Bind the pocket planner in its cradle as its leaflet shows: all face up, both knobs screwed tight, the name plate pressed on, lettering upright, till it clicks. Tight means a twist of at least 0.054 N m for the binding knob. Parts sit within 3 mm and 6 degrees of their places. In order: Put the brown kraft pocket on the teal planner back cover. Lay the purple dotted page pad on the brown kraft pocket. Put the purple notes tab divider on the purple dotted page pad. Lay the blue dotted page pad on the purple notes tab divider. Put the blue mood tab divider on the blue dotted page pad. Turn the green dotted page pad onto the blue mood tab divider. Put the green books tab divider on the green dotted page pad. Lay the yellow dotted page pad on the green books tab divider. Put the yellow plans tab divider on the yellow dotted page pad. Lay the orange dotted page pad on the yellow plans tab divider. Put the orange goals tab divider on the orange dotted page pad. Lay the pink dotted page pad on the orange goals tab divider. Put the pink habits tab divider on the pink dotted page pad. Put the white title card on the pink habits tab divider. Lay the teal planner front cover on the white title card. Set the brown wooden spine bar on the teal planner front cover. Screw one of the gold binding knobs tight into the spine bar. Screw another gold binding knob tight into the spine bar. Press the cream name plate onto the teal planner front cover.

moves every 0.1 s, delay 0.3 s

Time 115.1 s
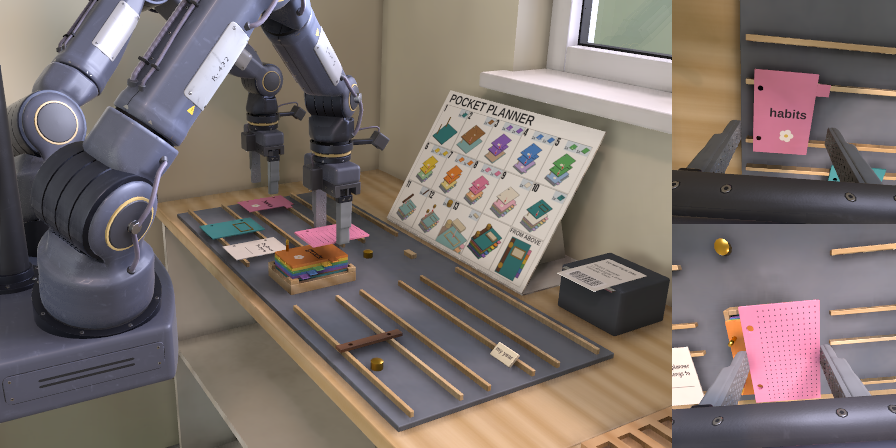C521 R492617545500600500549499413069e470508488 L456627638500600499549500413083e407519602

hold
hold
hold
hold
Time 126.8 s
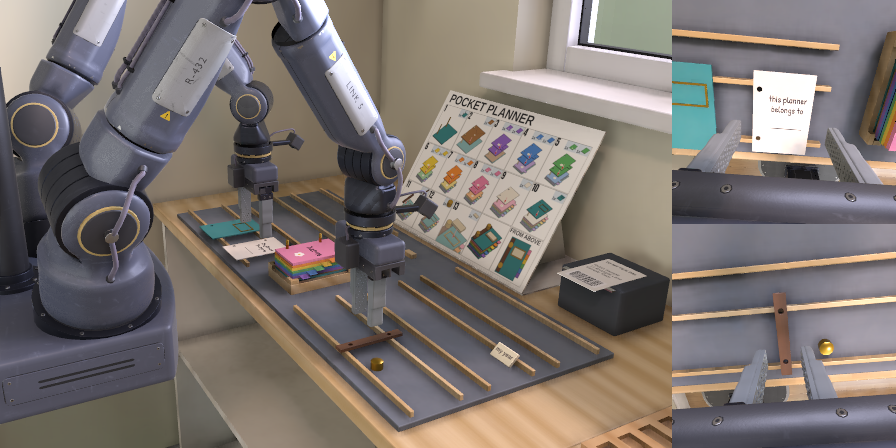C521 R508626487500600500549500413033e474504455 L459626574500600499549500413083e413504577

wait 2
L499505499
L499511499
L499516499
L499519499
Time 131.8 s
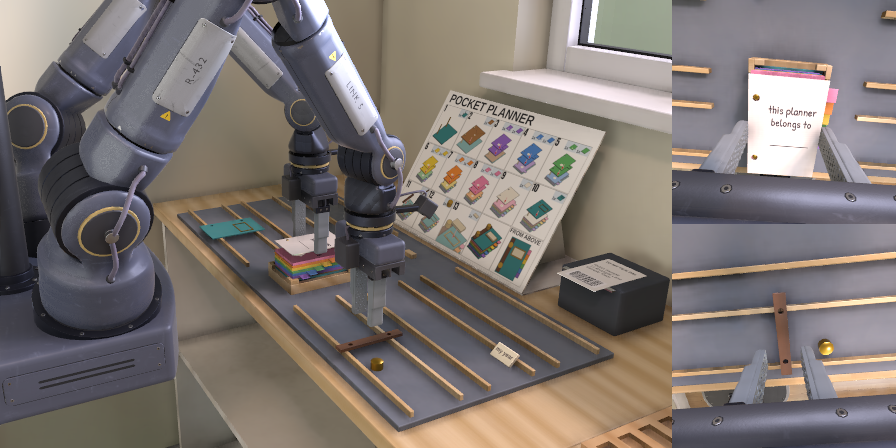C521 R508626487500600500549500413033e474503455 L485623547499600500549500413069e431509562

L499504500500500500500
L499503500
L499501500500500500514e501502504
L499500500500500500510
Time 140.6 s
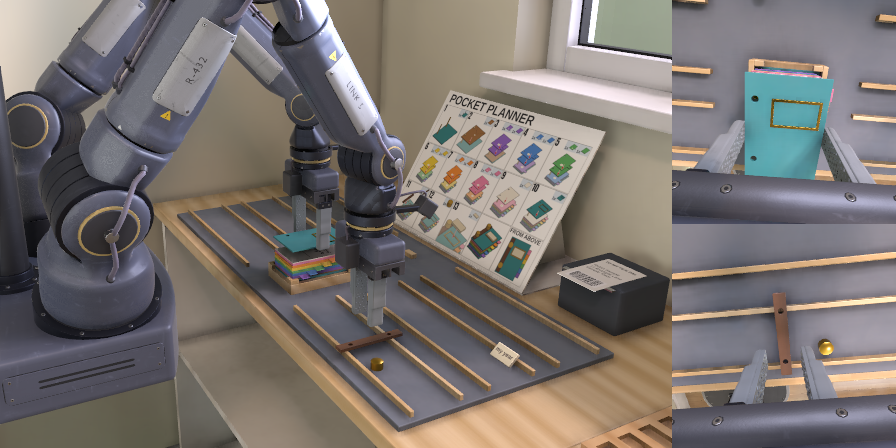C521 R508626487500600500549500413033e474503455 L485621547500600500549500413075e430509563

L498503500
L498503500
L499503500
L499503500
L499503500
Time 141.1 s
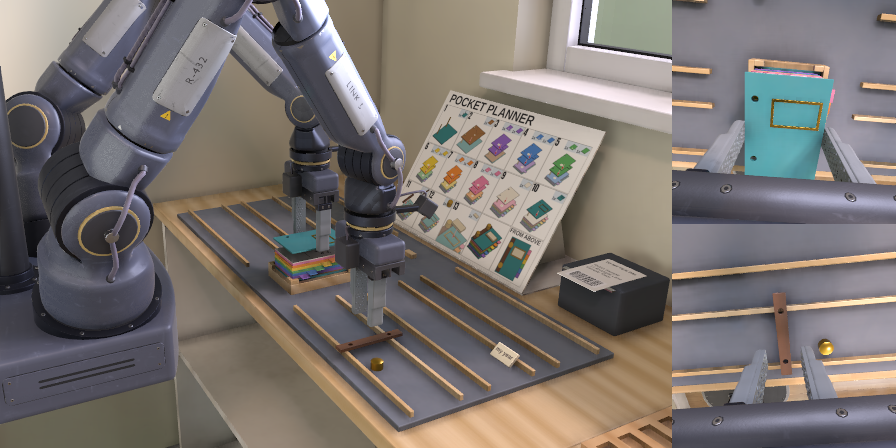C521 R508626487500600500549500413033e474503455 L485622547500600499549500413075e430509563

L499504500
L499504500
L499504500
L499503500
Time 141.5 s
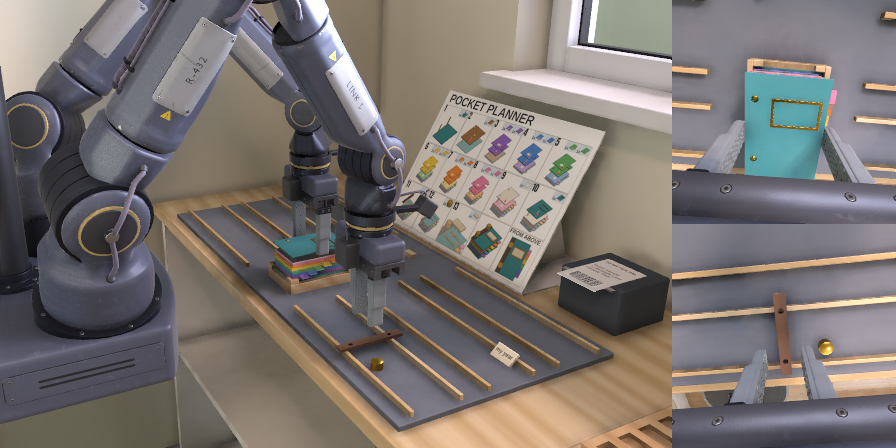C521 R508626487500600500549500413033e474503455 L485623547500600500549500413075e431510563

L499502500
L499501500500500500514
L499500500500500500510
hold
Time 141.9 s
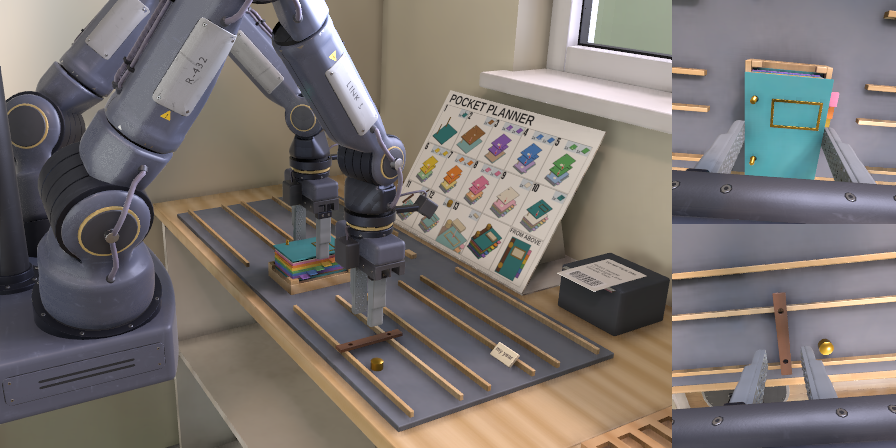C521 R508626487500600500549500413033e474503455 L485625547500600500549500413075e432511562

hold
hold
hold
hold
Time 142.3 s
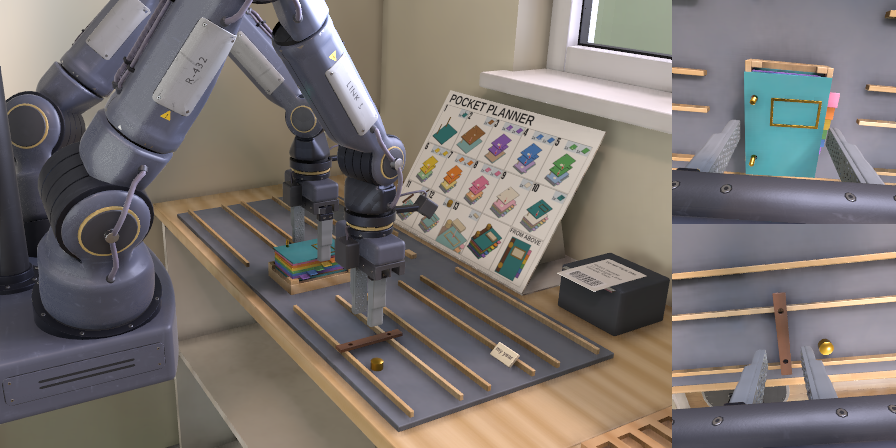C521 R508626487500600500549500413033e474503455 L485625547500600500549500413085e432511562

hold
R498505500 L499493500
R498511500 L498487501
R498516500 L495479506
R499518500 L490476513
R498517500 L482479525
R499513500500500500475 L474486535
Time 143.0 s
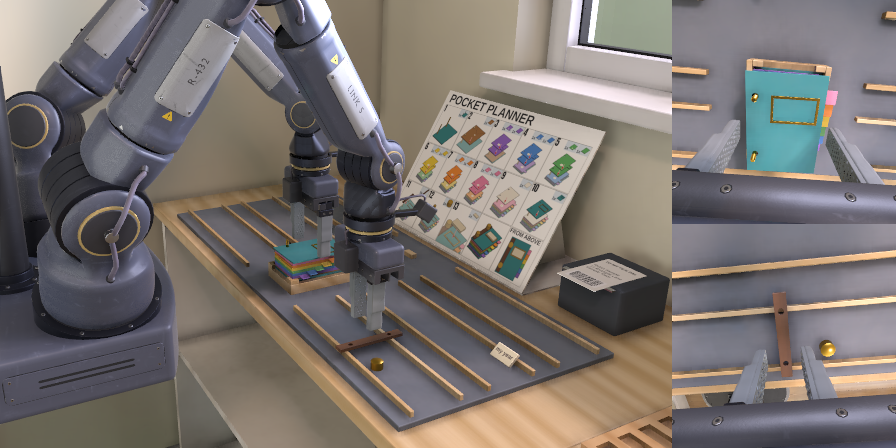C521 R507628487500600500549500413033e476504457 L485624547500600500549500413085e431510563

R499507500 L470489542
L468489544
L469489543
L468489544
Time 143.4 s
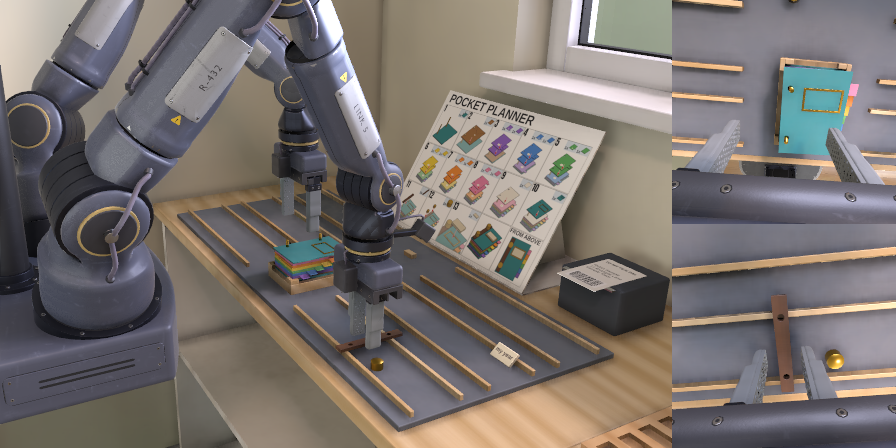C521 R507635487499600500549500413033e480508460 L479615556500600499549500413085e421504568

L468490544
L469490543
L469489543
L469489543
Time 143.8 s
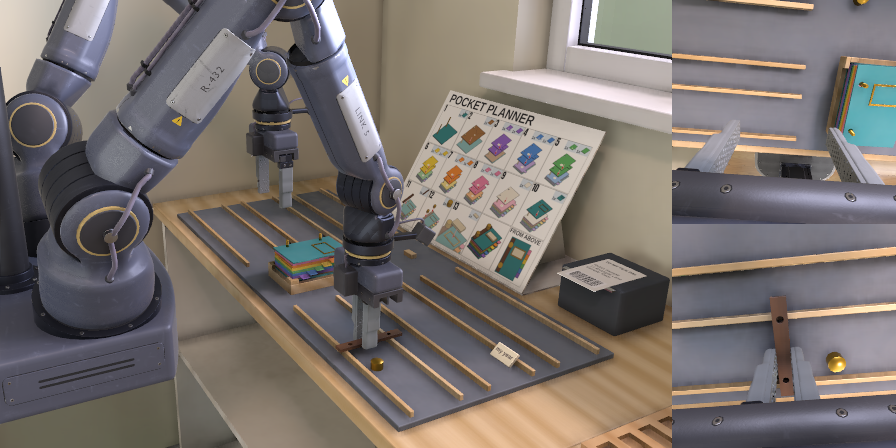C521 R507636487499600500549500413013e481508460 L466610574500600499549499413085e407500576

L470490541
L473491536
L481493526
R499498499 L488495517
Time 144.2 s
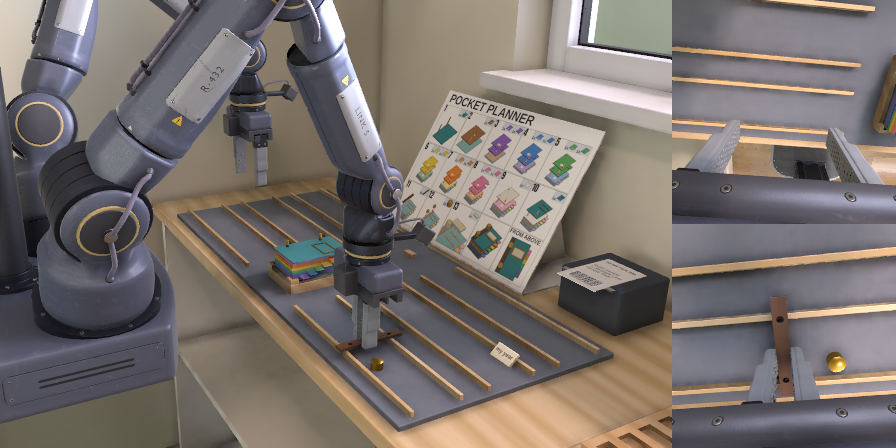C521 R507636487499600500549500413013e481508460 L455607590500600499549499413085e394498580

R499492499 L494498508
R499484500
R498470505
R495460512
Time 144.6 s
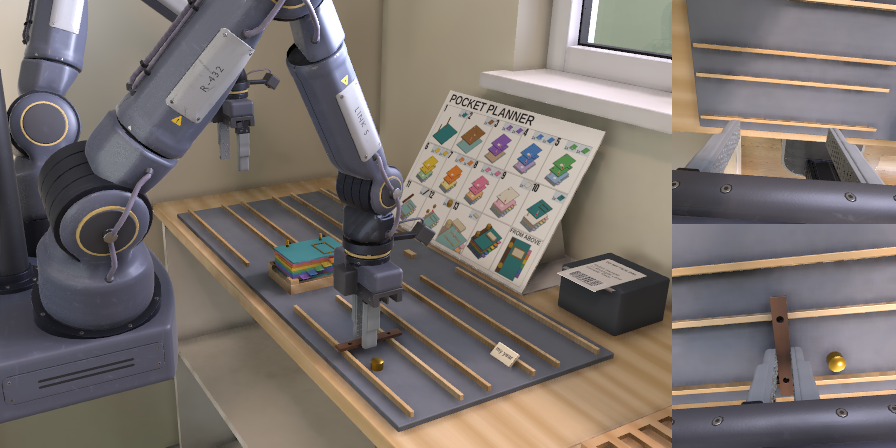C521 R507636487499600500549500413013e481508460 L445604604500600499549499413085e388497581

R489461526
R483471538
R480484547
R478493552
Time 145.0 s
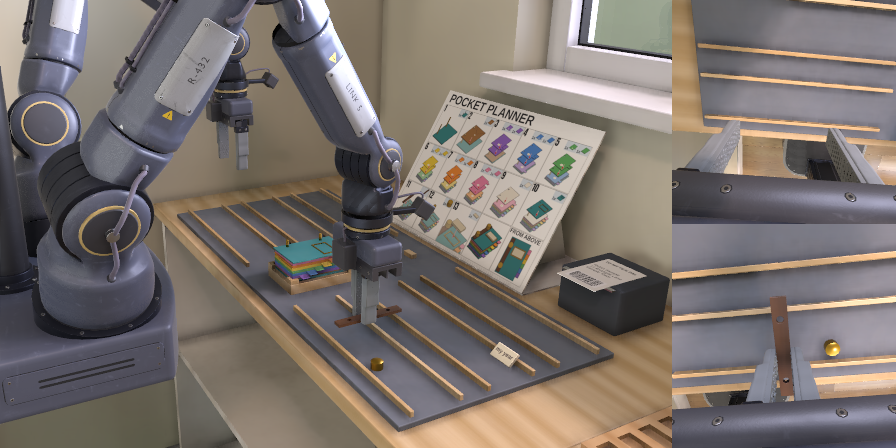C521 R506625489500600500549500413013e474503456 L445604605500600499549500413085e387497581

R477499554
R477500553
R477500554
R478499553
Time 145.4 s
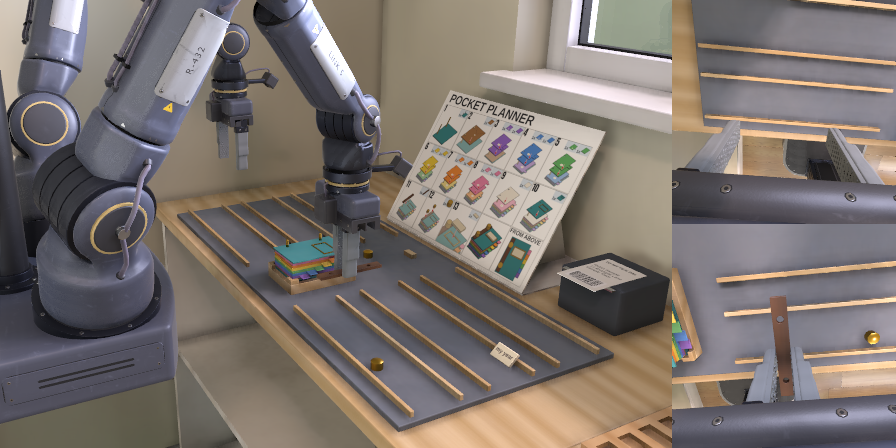C521 R499617508500600500549500413013e469500464 L445604605500600500549500413085e387497581

R478499553e498511535
R477499553e497512536
R480501546e496512533
R483502539
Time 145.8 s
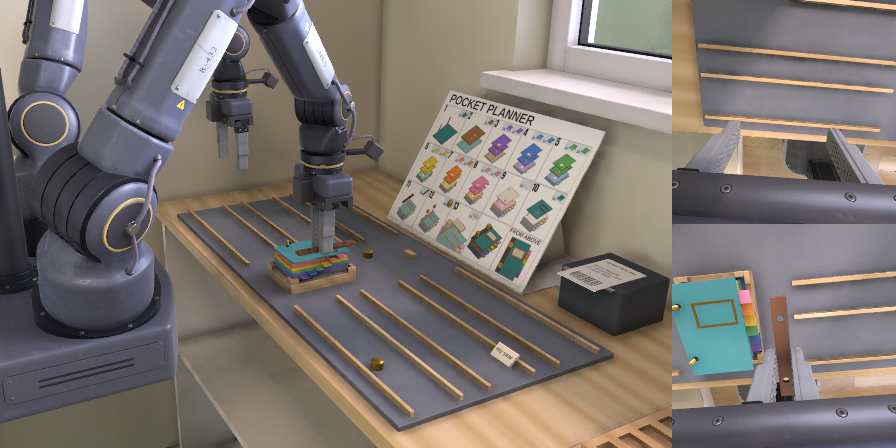C521 R490617530499600500549500413013e468503479 L445604605500600500549500413085e387497581

R490506524
R495509511
R498507503
R499503500
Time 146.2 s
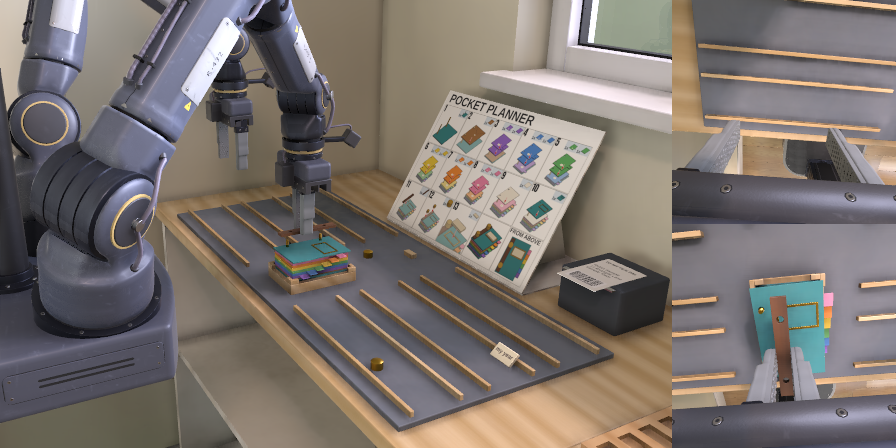C521 R482617548499600500549500413013e467508492 L445604605500600500549500413085e387497581

hold
hold
hold
hold
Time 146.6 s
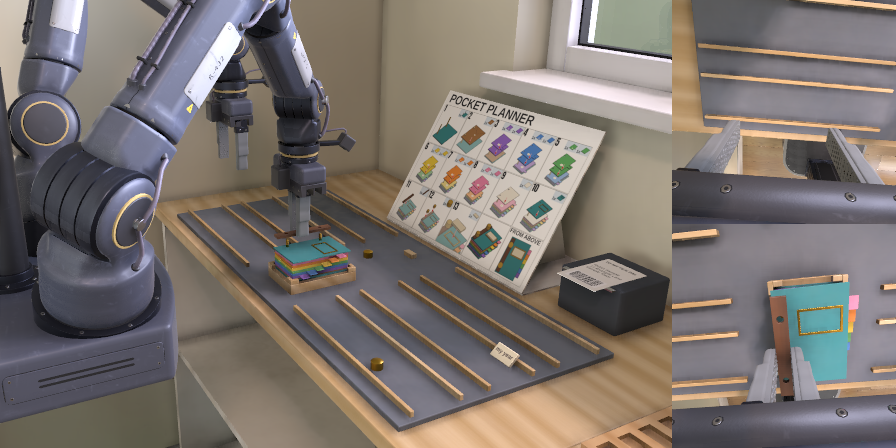C521 R480620553499600500549500413013e467510496 L445604605500600499549500413085e387497581

R501499498 L500499498
L501499497
hold
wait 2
R499500498 L499499499
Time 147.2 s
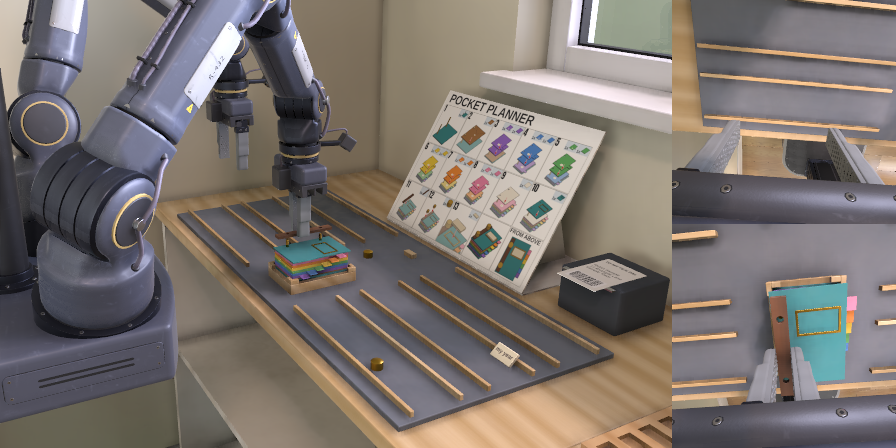C521 R481620553499600500549500413013e467510495 L445604604500600499549500413085e387497581

R499502499
R500504499
R500504499
R500504499
R499504499
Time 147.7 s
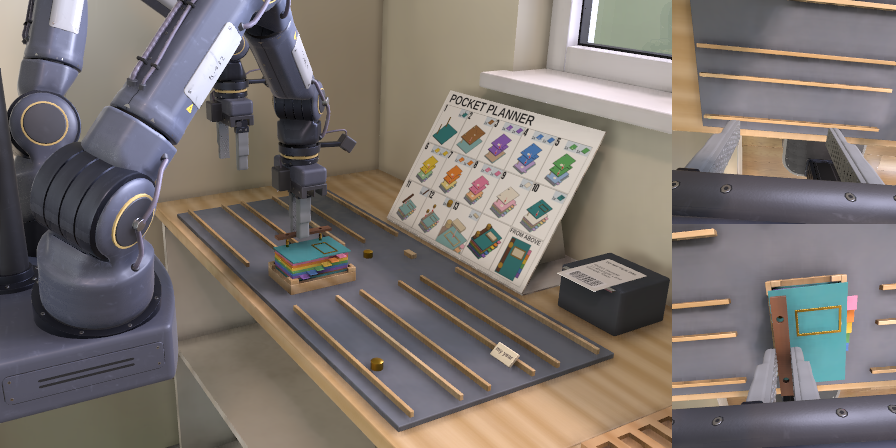C521 R480621553499600500549500413013e467510495 L445604604500600499549500413085e387497581

R500504499
R500505499
R500504499
hold
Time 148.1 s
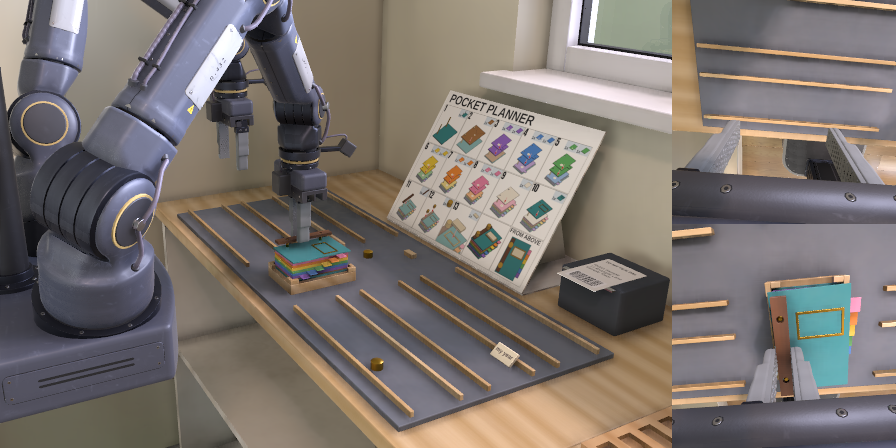C521 R480623553499600500549500413013e467511496 L445604604500600499549500413085e387497581

hold
hold
R499500499500500500515
R499500499500500500510
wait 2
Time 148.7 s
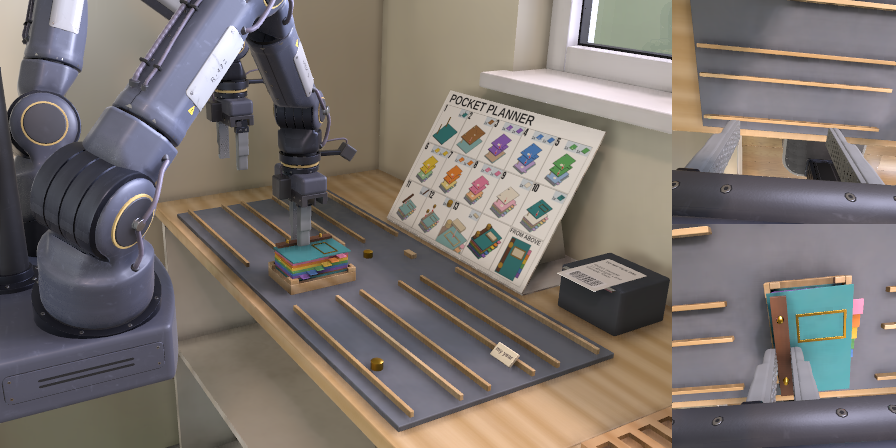C521 R481624553499600500549500413013e468511497 L445604604500600499549500413085e387497581

hold
hold
hold
hold
